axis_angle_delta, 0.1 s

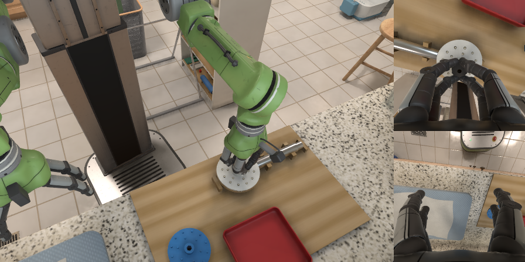R 441 -254 1043, 0 0 -100, 0 100 0, 126, tips 18 -74 147, 18 74 147, -18 74 147, -18 -74 147. L 529 145 935, 0 0 -100, 14 -99 0, 0, tips 20 6 147, 18 -8 146, -18 -6 146, -18 7 146. Camera 759 -141 1531, -50 34 -80, 56 83 1

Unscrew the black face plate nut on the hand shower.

right position: 0.0 0.0 0.0; index: 0.0 0.0 0.0; middle: 0.0 0.0 0.0; ring: 0.0 0.0 0.0
left position: 0.0 0.0 0.0; rotation: 0.01 0.04 -1.00 1.5; gripper: 2.0; thumb: -0.1 1.5 0.0; index: 0.0 -1.2 0.1; middle: 0.0 -1.4 0.1; ring: 0.0 1.4 0.1
